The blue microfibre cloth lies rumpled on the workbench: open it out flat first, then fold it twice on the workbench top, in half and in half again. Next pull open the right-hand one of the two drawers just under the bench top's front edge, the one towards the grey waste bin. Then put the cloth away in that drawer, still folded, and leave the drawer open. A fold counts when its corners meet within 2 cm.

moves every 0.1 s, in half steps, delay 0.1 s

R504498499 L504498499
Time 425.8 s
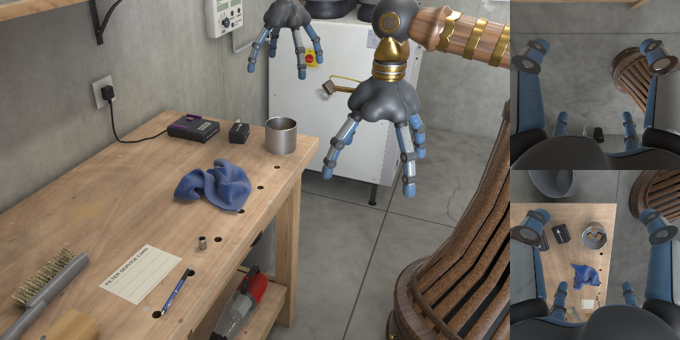C532 R521598562500600500536500407195t500390679i609500679m500609679r391500679e592533639 L562612441500600500464500593195t500610679i610500679m500390679r390500679e655549395

Ri503500499r497500499
Ri513500494r487500494
Ri523500489r477500489
Ri526500486r474500486
Ri522500486r478500486
Ri515500489r485500489
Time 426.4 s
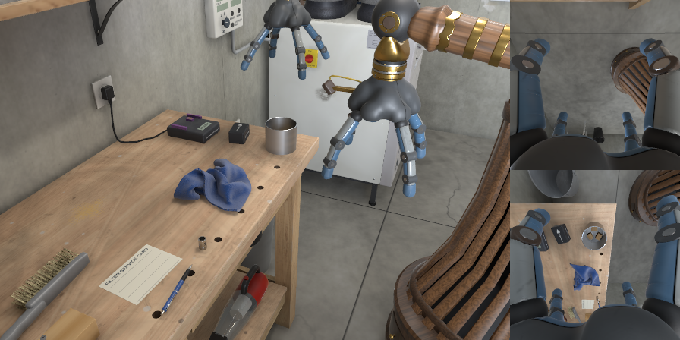C532 R521598562500600500536500407195t500390679i637500665m500609679r363500665e592533639 L562612441500600500464500593195t500610679i610500679m500390679r390500679e655549395

hold
Ri504500496r496500496
Ri502500498r498500498
Ri503500497r497500497 Li503500499r497500499
Li513500495r487500495
Li523500489r477500489
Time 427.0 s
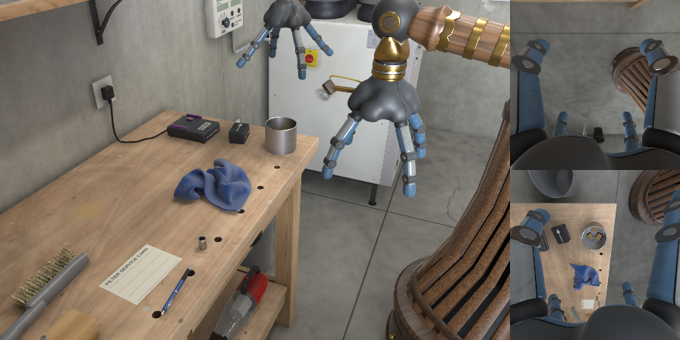C532 R521598562500600500536500407195t500390679i643500660m500609679r357500660e592533639 L562612441500600500464500593195t500610679i611500678m500390679r389500678e655549394

Li529500483r471500483
Li523500484r477500484
Li513500490r487500490
Li506500494r494500495
Li503500497r495500496
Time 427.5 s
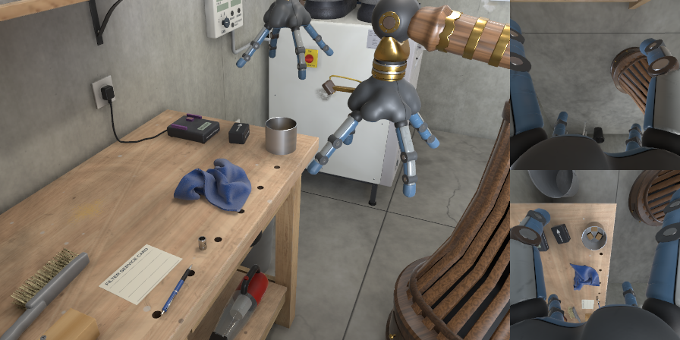C532 R521598562500600500536500407195t500390679i643500660m500609679r357500660e592533639 L562612441500600500464500593195t500610679i644500660m500390679r358500661e655549394

Rt500501500i503500497r497500497 Lm500501500r497500497
R491506492500508500500t500506500m500494500 L489504499500510500500t500494500m500506500r499500499
R476520482500518500500t500512500m500489500 L467510502499524502500t500488500m500512500
R463528476500524500500t500511500i503500497m500489500r497500497 L453514504499530502500t500488500m500512500
R461530474501526502500t500509500m500489500 L451514504499532502500t500491500m500511500
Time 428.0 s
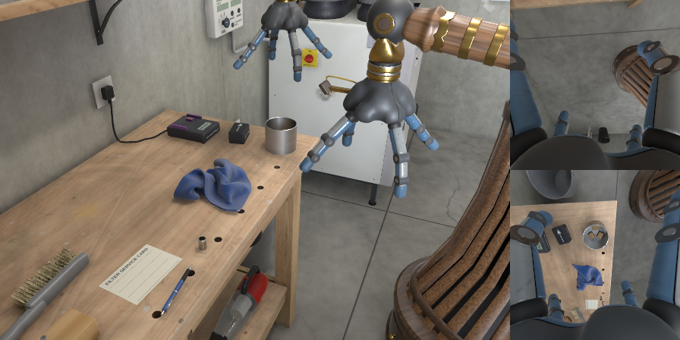C532 R517601560501600500527499404181t500400679i643500661m500601679r357500661e589535634 L557614441500600499475501597181t500601679i646500658m500400679r356500659e649546396

R461530474501528502500t500506500m500489500 L451514503499534502500t500494500m500511500e450468509
R465530473501528502500t500505500m500489500 L453514504499534502500t500495500m500511500e451468511
R465526475501526502500t500505500m500489500 L455512503499532504500t500495500m500511500e454474514
R465526475501526504500t500507500m500489500 L455512503499532504500t500493500m500511500
R463528474501526504500t500507500m500489500 L455512503501534502500t500492500m500511500
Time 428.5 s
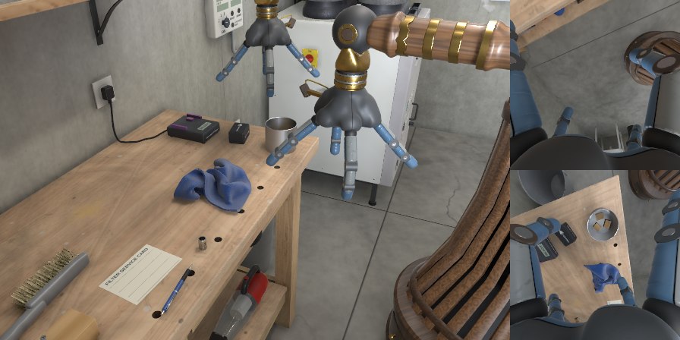C532 R505610554501600500501500400155t500410679i642500661m500584679r358500661e583538622 L542619443498600498508502600154t500590679i646500658m500416679r356500659e637539399

R463530474499526502500t500508500m500489500 L453512504499534502500t500492500m500511500
R461530474499526502500t500508500m500489500 L451514504499532504500t500492500m500512500
R463528476501526502500t500508500m500489500 L453514504499532504500t500492500m500512500
R463526476501526504500t500508500m500488500e471492446 L455512503499532504500t500492500m500512500e456474534
R463528476501526504500t500508500m500488500e471490446 L453512504499534504500t500492500m500512500e453474539
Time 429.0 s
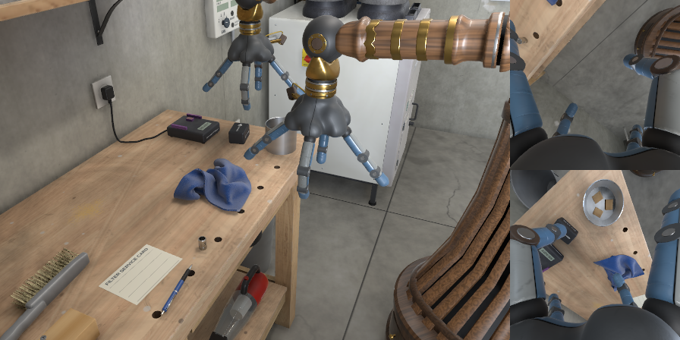C532 R494619547501600500475500403126t500422679i642500661m500568679r358500661e576538608 L528623445497600498539503592124t500577679i646500658m500433679r356500659e625533407

R463528474499528502500t500508500m500488500 L453512504499534504500t500492500m500512500e453476544
R463528474499528502500t500510500m500487500 L454514506499532502500t500489500m500512500
R463526476501526504500t500512500m500487500 L453512504499532502500t500488500m500513500
R463526476501526504500t500512500m500487500 L453512504499534504500t500488500m500513500
R463528474501526502500t500513500m500487500 L453512504499534504500t500487500m500513500
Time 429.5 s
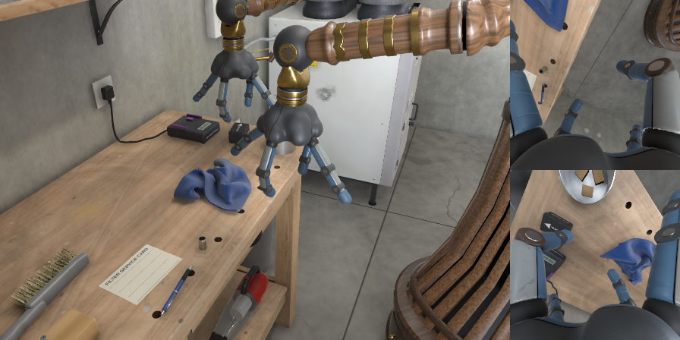C532 R482628540501600500451501413091t500438679i642500661m500549679r358500661e569536592 L513627446495600499567504574090t500561679i646500658m500452679r356500659e614527421

R463528474501526502500t500513500m500487500 L455512503499532502500t500487500m500513500
R473518481499520504500t500513499m500492499 L470508503499522502500t500487500m500506500
Rt500513499m500493499 L492502500499510502500t500487499m500506499
Rt500513500 Lt500487499m500504499
R506494500t500511500m500497500 Lt500497499m500506498
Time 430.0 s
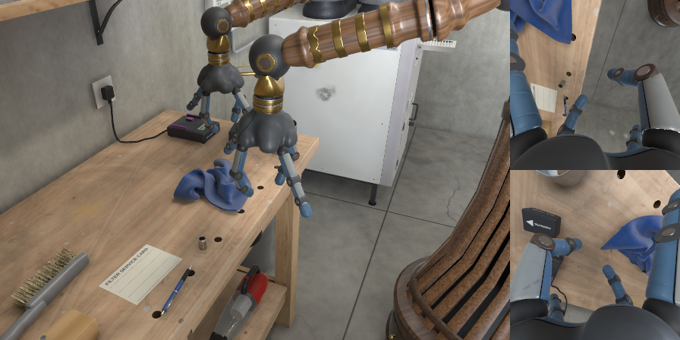C532 R474634536500600500437500422056t500458679i642500661m500535679r358500661e566533581 L504630447494600500581505558056t500541679i646500658m500465679r356500659e607523433

Rt500502499i503500497m500493498r497500497 L508496500t500490496i495500504m500520492r501500501
Rt500510495i500500499m500480492r500500499 Lt500497500i501500500m500500501r498500498
Rt500502499i504500496m500497499r496500496 Lt500498501m500496502r498500498
R504496499t500510497i503500498m500491496r497500498 Lt500500502
R508494498t500496503i507500494m500511505r493500494 L508494500t500499501r497500497
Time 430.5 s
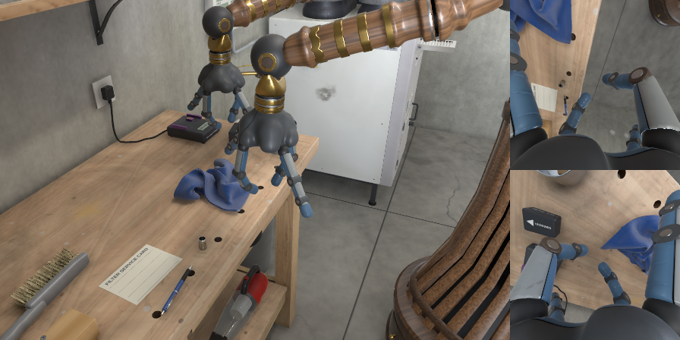C532 R475634536500600500437500422033t500470676i639500663m500523675r361500663e566533581 L504630447494600500581505559044t500534678i646500657m500470678r356500660e607524433

Rt500497503i505500496r495500496 L512492498
Ri503500497m500510504r497500497
Rt500499501
Ri502500498r498500498 L506498500
R504496501i504500496r496500496
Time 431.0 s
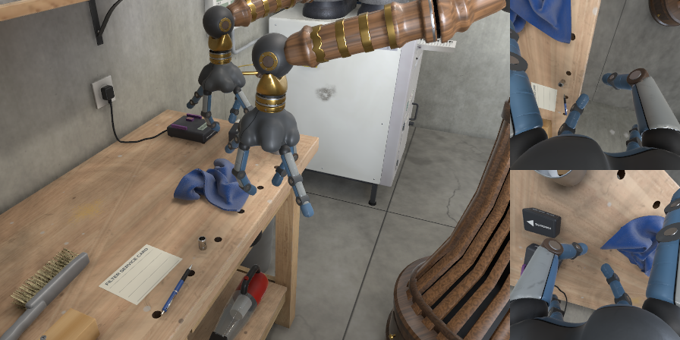C532 R475634536500600500437500422045t500467679i643500661m500532679r357500661e566533582 L505630447493600500581506559044t500532679i646500657m500468679r356500660e608524432

hold
hold
hold
Re491496484 Le494502506
Re490500486 Le494506502
R504496499e490502486 L506494500e496508499
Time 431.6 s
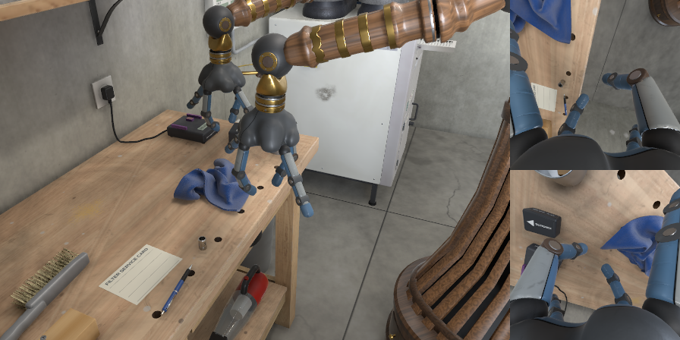C532 R475633536500600500437500422045t500467679i643500660m500532679r357500660e566534582 L505630447493600500581506559044t500532679i646500657m500468679r356500660e608524432

Re488512495 Le497516490
Re491514497 Le495516497
Re493510492 Le493510504
Re493510490 Le494512506
Re491512490 Le493512504
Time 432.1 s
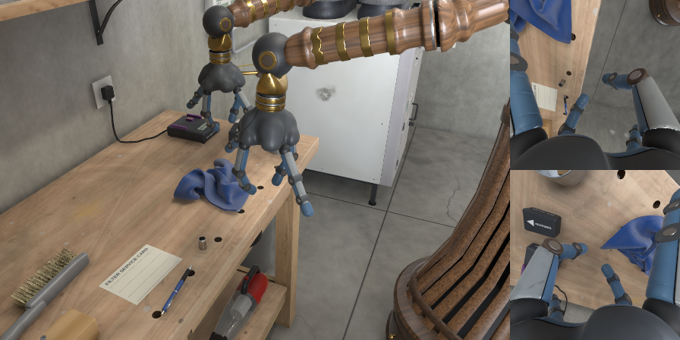C532 R475633536500600500437500422045t500467679i643500660m500532679r357500660e565539586 L505629447493600499581506559044t500532679i646500657m500468679r356500660e609529426

Re493510490 Le493510504
Re490518495 Le493518496
R504496499e489522497 Le494524495
Re490518495 Le493518498
Re490518495 Le492518500
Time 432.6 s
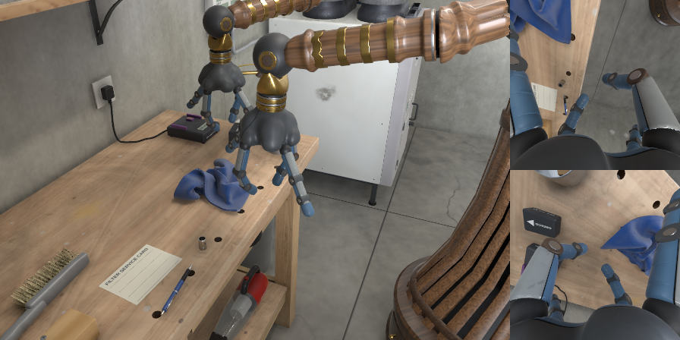C532 R475633536499600500437500422045t500467679i643500660m500532679r357500660e565545589 L505629447493600499581506559044t500532679i646500657m500468679r356500660e609534421

Re490520495 Le494520500
Re490520495 Le494522500
Re490520495 Le491520499
Re488522495 Le494522500
Re488522493 Le492522500
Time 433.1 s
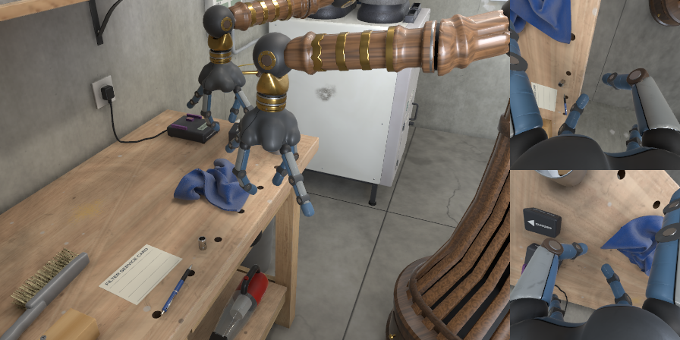C532 R475633536499600500437499422045t500467679i643500660m500532679r357500660e564553593 L505629447493600499581506559044t500532679i646500657m500468679r356500660e609541417

Re488522493 Le492522500
Re489522493 Le491522499
Re489522493 Le492524500
Re488520493 Le492524502
Re488520493 L504498499500500500500e492524502
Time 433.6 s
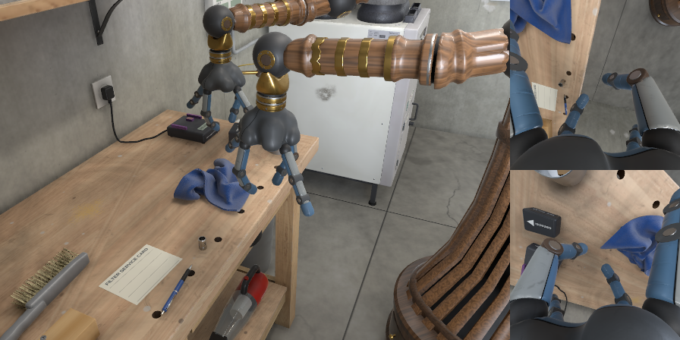C532 R475633536499600500437500422045t500467679i643500660m500532679r357500660e563560595 L505629447493600500581506559044t500532679i646500657m500468679r356500660e609547413

Re489520491 Le492522502
Re489520491 Le490518503
Re489520491 Le490520503
Re489520491 Le491522505
Re489518491 Le491520505
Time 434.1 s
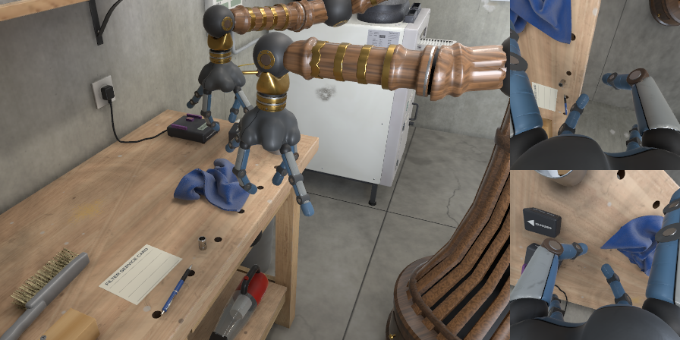C532 R475633536499600500437499422045t500467679i643500660m500532679r357500660e561567597 L505629447493600499581506559044t500532679i646500657m500468679r356500660e609554411

Re489516491 Le491518505
Re489516491 Le491518505
Re489516491 Le491520505
Re489518491 Le491520505
Re488520489 Le491520505
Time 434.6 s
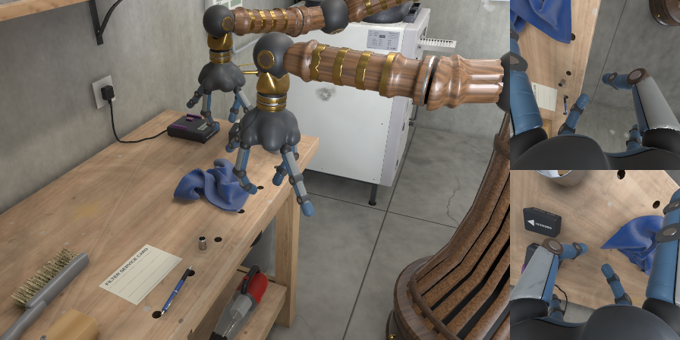C532 R475633536499600500437500422045t500467679i643500660m500532679r357500660e559573598 L505629447493600499581506559044t500532679i646500657m500468679r356500660e608559409

R504498499e488518489 Le492520507
Re488516489 Le492518507
Re492506488 Le492508509
Re489508491 Le492512507
Re489516491 Le492520507
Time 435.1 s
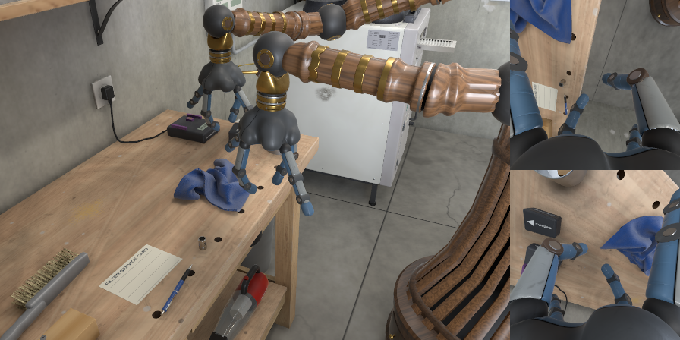C532 R475633536499600500437500422045t500467679i643500660m500532679r357500660e558578599 L505629447493600500581506559044t500532679i646500657m500468679r356500660e608563408

Re488516489 Le492520507
Re488516489 Le492518507
Re488516489 L504498499e492518507
Re490516488 Le492518507
Re490516486 Le492518509
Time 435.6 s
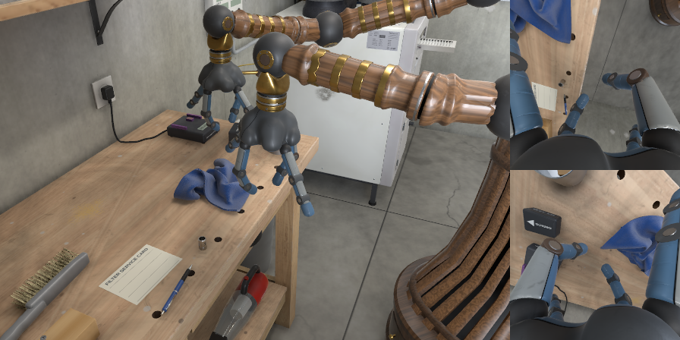C532 R475633536499600500437500422045t500467679i643500660m500532679r357500660e557584600 L505629447493600500581506559044t500532679i646500657m500468679r356500660e607569407

Re490514486 Le490518509
Re490514488 Le490518509
Re490514488 Le490518509
Re490514486 Le490516509
R504498499e490514486 Le490516509
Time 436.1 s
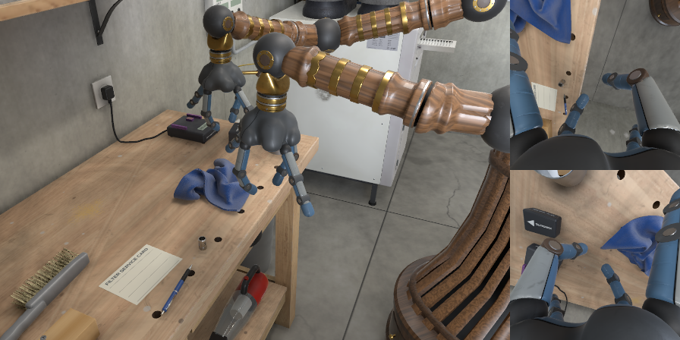C532 R475633536499600500437500422045t500467679i643500660m500532679r357500660e555589599 L505629447493600500581506559044t500532679i646500657m500468679r356500660e606574407

Re490514488 L504500499e490518509
Re491512486 Le493516511
Re493508485 Le490512509
Re492506488 Le493510511
Re494508487 Le492512509
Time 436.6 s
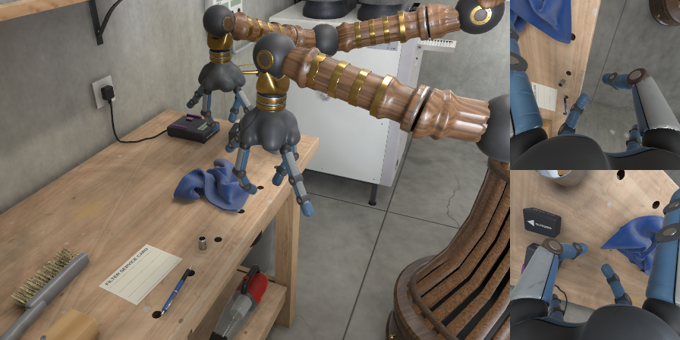C532 R475633536500600500437500422045t500467679i643500660m500532679r357500660e554593599 L505629447493600499581506559044t500532679i646500657m500468679r356500660e605577407

Re494506487 Le493508511
Re494504487 Le493506511
Re495502489 Le492508509
R504500499
Re496502489 Le492504509
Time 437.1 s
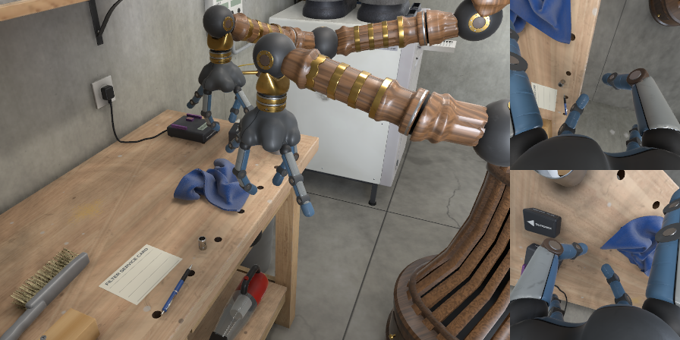C532 R475633536500600500437500422045t500467679i643500660m500532679r357500660e553594599 L505630447493600500581506559044t500532679i646500657m500468679r356500660e605579407

Re496502487 Le492504509
hold
hold
hold
R500510494500486500500t500501499i503500497m500499499r497500497e494486494 L492514515498520501500r498500498
R498520488500472500500t500506498i502500498m500492497r498500498e495480497 L482526531498542501500t500495498i498500502m500507497r499500499
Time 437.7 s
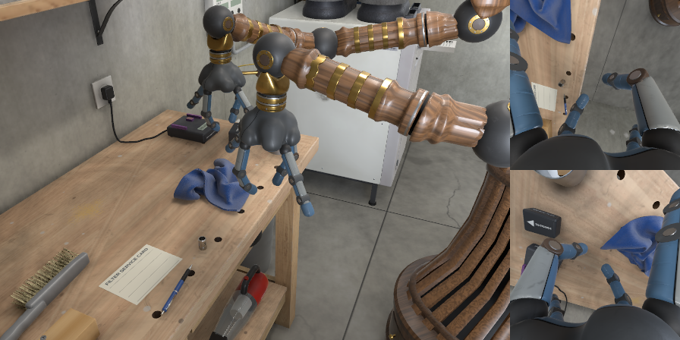C532 R475634536500600500439500421045t500467679i643500660m500532679r357500660e553594599 L505630447493600500582506557044t500532679i646500657m500468679r356500660e604580409

R496524487500466500500t500502500i503500497m500498500r497500497e494476494 L478530536498548501500t500498500i499500500m500502500r497500498
R498522486500466500500t500504498i503500497m500494497r497500497e493476490 L479528534496548501500t500495498i498500502m500507497r498500498
R498522486500468500500t500510495i499500500m500485493r501500500e496488487 L481530533496548501500t500489495i495500504m500515493r502500501
R498522486498468501500t500502499i504500497m500497499r496500496e497500484 L479530534496548501500t500499500i501500500m500502500r499500499
R499524484498466501500t500504499i502500498m500494498r498500498 L479528534496546501500t500496499i497500503m500506498r504500503
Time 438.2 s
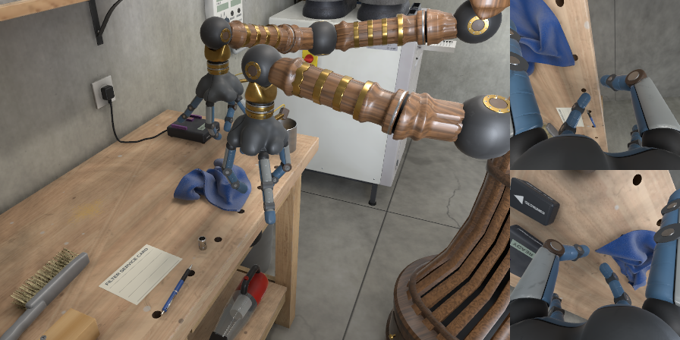C532 R473641532500600500467500406024t500477675i639500664m500520674r361500664e552590598 L498639457494600500599506513024t500523675i643500660m500480674r357500660e599581420

R498524486501466502500t500493504i505500496m500510505r495500496 L480528536496546501500t500507504i504500497m500490505r497500497
R498524486501468502500i505500496m500509504r495500496 L479530534498548501500
R498524486500468500500 L479528534499548502500r496500497
R499524484500468500500i504500496r495500496 L481528533497548503500
R499522484501468502500 L481528535496546501500
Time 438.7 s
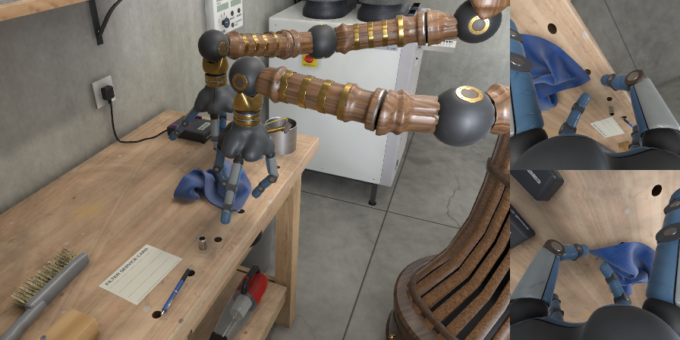C532 R472649528501600500499500400039t500471679i643500660m500529678r357500660e552592594 L491647467494600501594506467038t500529679i645500659m500472678r354500657e595583434

R498524488501470502500i504500497 L483530532496542501500
R499528490500474500500i503500497 L485532527497536503500
R500532492500484500500i504500497 L493534517499524502500
R503536495501492502500e500512487 L499538509501512502500
R503538497 L501540502
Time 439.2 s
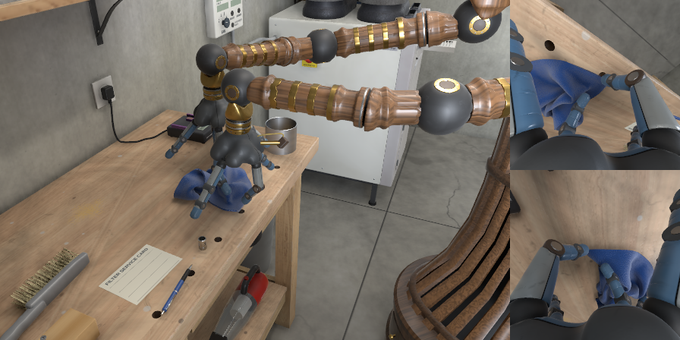C532 R471657526501600500522500402039t500470679i646500657m500530679r356500659e552595592 L486657475494600501578505438039t500530679i645500659m500471678r354500658e593585447

R504536499 L504536501499502502500
R504524501500500500500 L506522500
R501518504 L506516498500500500500m500499501
Rm501504503 Lt500503502
Rm501505504 Lt500504502
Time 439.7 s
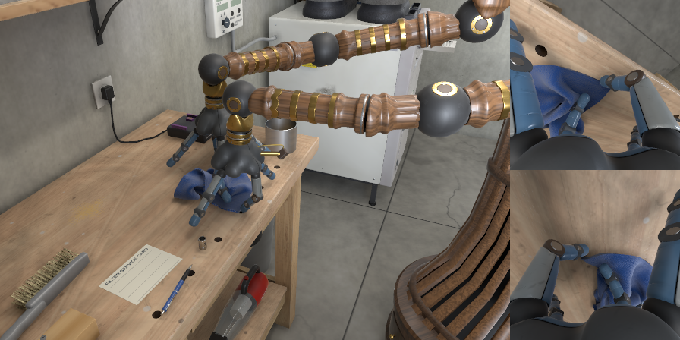C532 R471661525500600499523499403036t500470679i645500658m500527676r356500659e552597591 L486662474493600500577506436037t500527677i645500659m500471678r354500658e593587449

R501512504502500499500 Lt500505502
R500488506504492501500m500506505 L504512499
R499466509504482501500m500507505 L504510501t500505503
R498468507502468501500 Lt500505503m501498501
R497482509502454499500m500501501 L506508500
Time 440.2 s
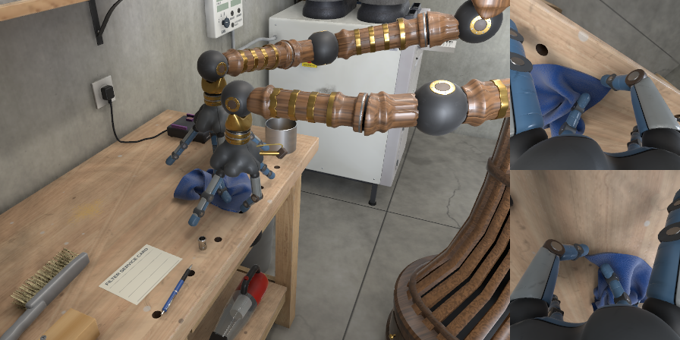C532 R470657527500600499533499406042t500470679i645500658m500532681r356500659e552594593 L486662475493600500577505437037t500529678i645500659m500472678r354500658e593587450

R497500509502454499500m500498498e495486491 Lm501496501
R496512507500462500500m500497498 Lt500505503m501496502e499500509
R498524507501478502500
R501532502m500499499 Lt500506503m500496502
R504524499 L506510498
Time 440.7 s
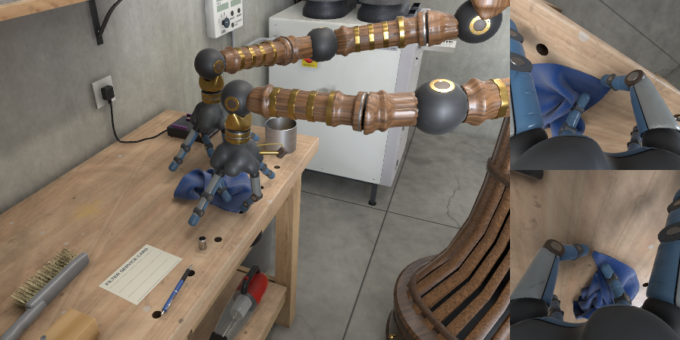C532 R469661529500600500562500421040t500470679i645500658m500530679r356500659e552594593 L486661475493600500577505437038t500528679i645500659m500471679r354500658e593586449

R502512501
Lt500507502
Rm500502502
Rt500503500m500504502 Lt500501502m500501501
Rt500505500 Lt500497501m500505500
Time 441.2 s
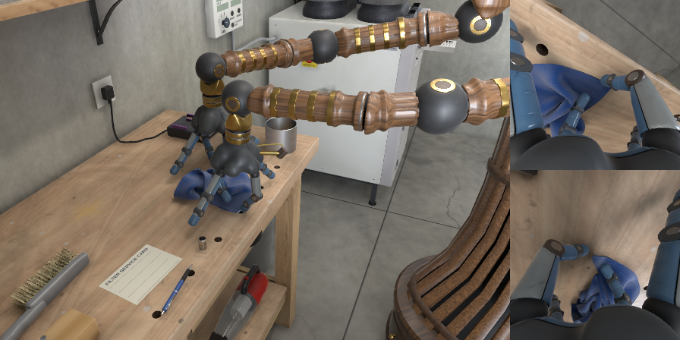C532 R469661528500600499562499421038t500470679i645500658m500529677r356500659e552595593 L486662475493600500577505436038t500529678i645500659m500471679r354500658e593586449

Rt500505500m500503502
Rt500505500m500503502 Lt500495500m500506499
Rt500505500 Lt500495500m500506500
Rt500505500m500504502 Lt500495500
Rt500505500 Lt500496500m500505500
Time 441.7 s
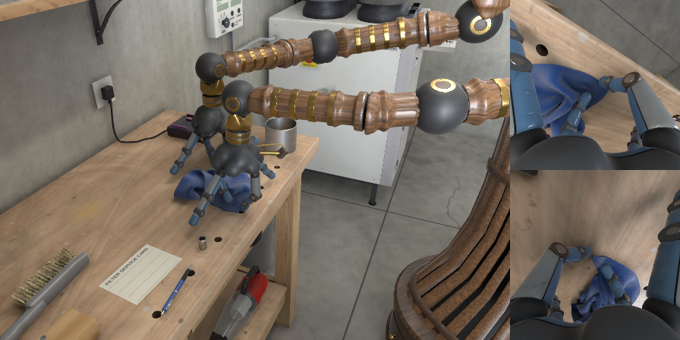C532 R469661528500600499562499421031t500478679i645500658m500529677r356500659e552595593 L486661475493600500577505437025t500522678i645500659m500477679r354500658e593586449

Rt500505500 Lt500496500m500505500
Rt500505500m500504502 Lt500496500m500505500
Rt500505500 Lt500496501m500504501
Rt500505500 Lt500496501m500498501
Rt500505500m500504502 Lt500496500m500497500
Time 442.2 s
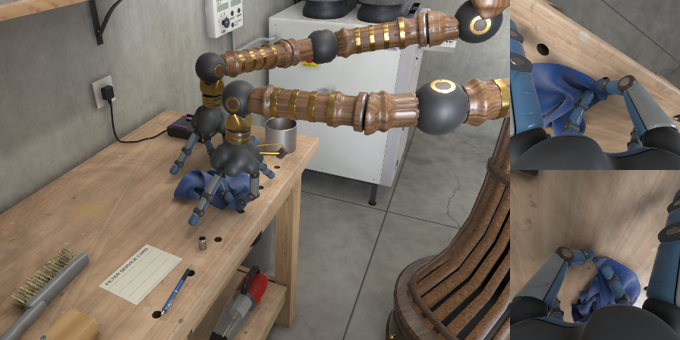C532 R469662529500600499562499421024t500486679i645500658m500530677r356500659e552595593 L486662475493600501577506437011t500515679i645500659m500484679r354500658e593586449

Rt500505500 Lt500495500
Rt500506499 Lt500496500
Rt500506500m500505503 Lt500496501
Rt500506501 Lt500496500m500498501
Rt500505501m500505502 Lt500496500
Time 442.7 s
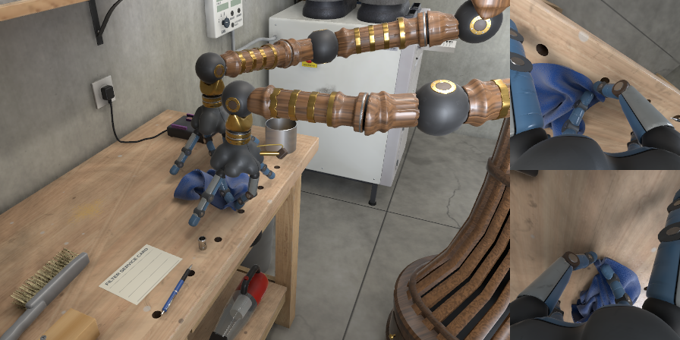C532 R469662529500600499562499421016t500494679i645500658m500530676r356500659e552595593 L486662475493600500577506437006t500508679i645500659m500482678r354500658e593586449

Rt500510493i499500501m500488496r500500499 Lt500495501
Rt500520484i495500504m500473487r503500503
Rt500524478i491500507m500464479r507500505 Lt500490494i499500500m500515493r502500502
Rt500521482i492500507r508500506 Lt500480484i496500503m500531481r505500505
Ri492500506m500471482r508500506 Lt500473477i493500506m500541470r509500507
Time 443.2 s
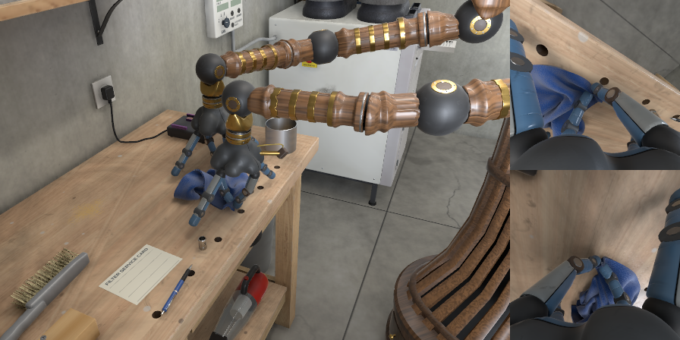C532 R469662528500600500562500421001t500502675i639500664m500523673r362500664e552595593 L486662475493600501577506437002t500503679i642500661m500481678r355500658e593586449

Ri492500506r508500505 Lt500473478i493500505m500539471r508500507
Ri492500505r508500505 Lt500473479i494500504m500537472r508500506
Ri492500505r507500504 Li495500504r508500506
Ri493500504r508500505 Li492500505m500537473r508500506
Ri493500504r507500504 Lr508500505
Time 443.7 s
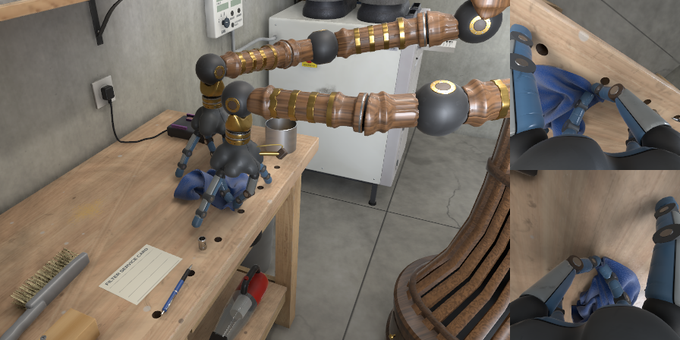C532 R469662529500600500562500421001t500502675i627500672m500523673r374500672e552595593 L486662475493600500577506437001t500504678i632500669m500483677r367500668e593586448

Rr506500503 Li495500503r505500503
Ri495500502r503500501 Li495500502r502500501
Rr503500501 Li496500502r503500502
Ri497500501r503500501 Li496500502r504500502
Ri496500502r504500501 Li495500502r503500502
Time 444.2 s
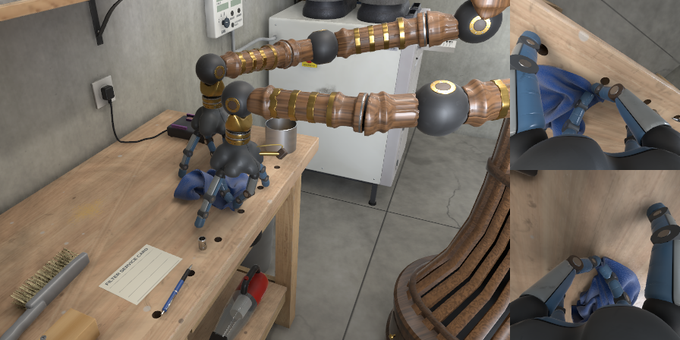C532 R469662529500600500562500421001t500502675i619500676m500523673r382500676e552595593 L486662475493600500577506437001t500504678i622500674m500483677r375500674e593586448

hold
Li496500502r502500501
Li497500501r500500499
Lr499500499
Lr501500500
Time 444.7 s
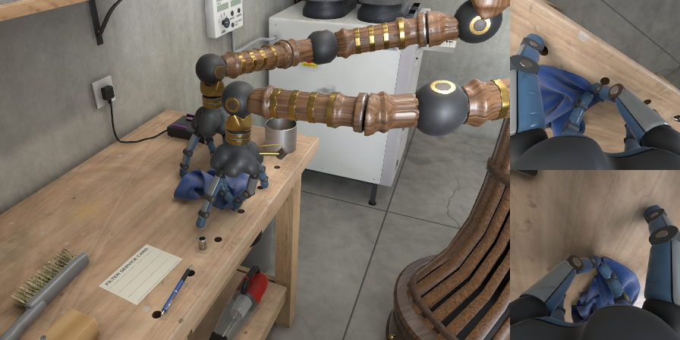C532 R469662529500600500562500421001t500502675i616500677m500523673r385500677e552595593 L486662475493600501577506437001t500504678i617500676m500483677r377500674e593586448

Lr504500502
hold
Lr504500502
Lr503500501
hold
Lr502500501
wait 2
Lr501500500
hold
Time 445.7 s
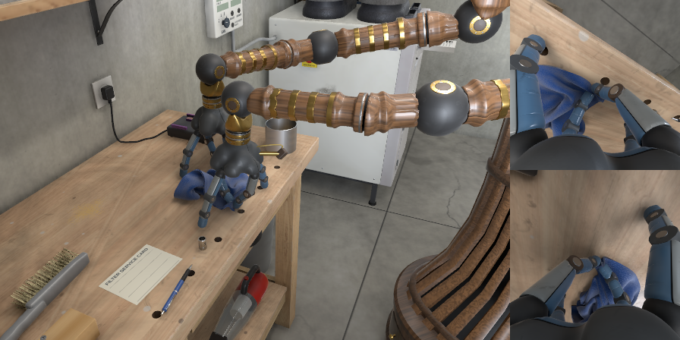C532 R469662529500600500562500421001t500502675i616500677m500523673r385500677e552595593 L486662475493600501577506437001t500504678i617500676m500483677r385500677e593586448

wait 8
R494476494499504502500 L505480494501494502500
R488450487495510504500 L501454491503490503500
R486436483493510504500 L500436487503488503500
R486434483492510507500 L503432489503488503500
R484434482492512507500 L501434489503486503500
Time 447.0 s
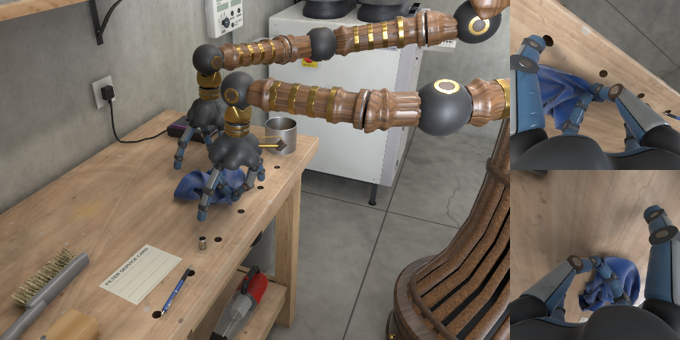C532 R465652526497600496557498418001t500502675i616500677m500523673r385500677e551590593 L485652473491600502581508443001t500504678i616500676m500484677r385500677e593582442

R481436479490514507500e492470481 L498436486503484503500
R472436471486518509500e494470479 L495436483506480505500
R465434467483522512500e493476477 L494436479506474506500
R463434461481524512500e495478476 L492432475507472508500
R461432460481526514500 L492434475507472508500
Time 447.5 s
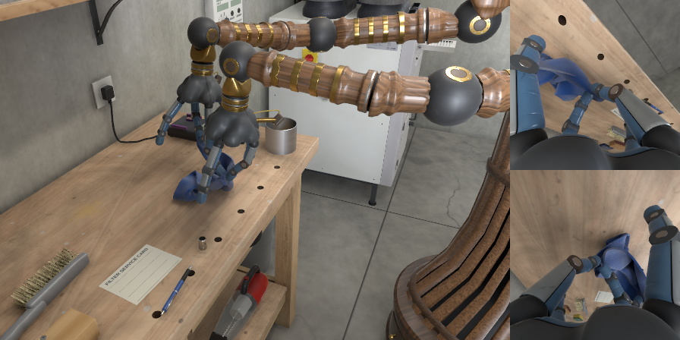C532 R456634518487598484542491410001t500502675i616500677m500523673r385500677e549583589 L482634469485599504591515460001t500504678i616500676m501484677r385500677e594574437

R459432460481526514500 L492432475509470508500e499464498
R458434458479526515500 L491434478509470508500
R458434458479526515500 L490432474507470508500
R460434458479526515500 L490436476507470508500
R461436460479526515500 L490436476507472508500
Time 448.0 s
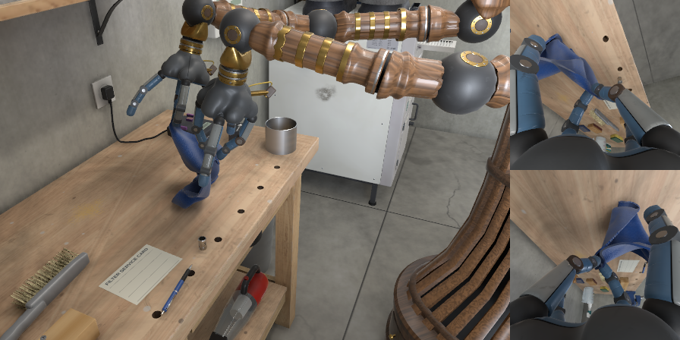C532 R443616506470591472520478405001t500502675i616500677m501523673r385500677e548577583 L478616462477597505597524489001t500504678i616500676m502483677r385500677e595565433

R460440458479526515500 L490440476507472508500
R460448458480526517500 L490448476507470510500
R460458458480526517500e500490465 L490456476507470510500e501492504
R460462458479526515500 L492462475509470508500e502478506
R460464458479526515500 L492466475509470508500
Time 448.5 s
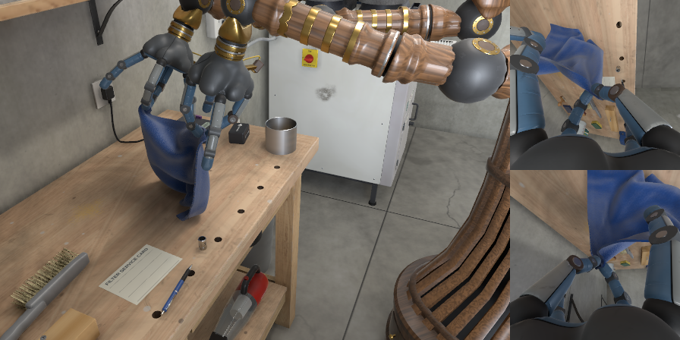C532 R430601495451580466500461408001t500502675i616500677m501523674r385500677e548573575 L473601456468595505593531519001t500503678i616500676m502483677r385500677e596559430

R462466457482526516500 L490462474507470508500
R460464458482528516500 L491464478507470508500
R459464456480528517500 L491464478507470508500
R459466456480526517500 L492464475507470510500
R460466458479526515500 L491464478507472510500
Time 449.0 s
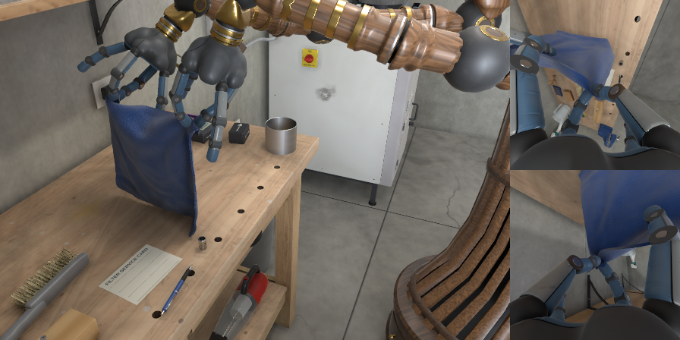C532 R416592483433567467484444419001t500502675i616500677m502523674r385500677e548570562 L469592449460592500581535548000t500503678i616500676m503483677r385500677e597555430

R464468459481526514500 L491466478507474508500
R482478474489516512500 L498478486504484505500
L505492494501494502500
R504500505
hold
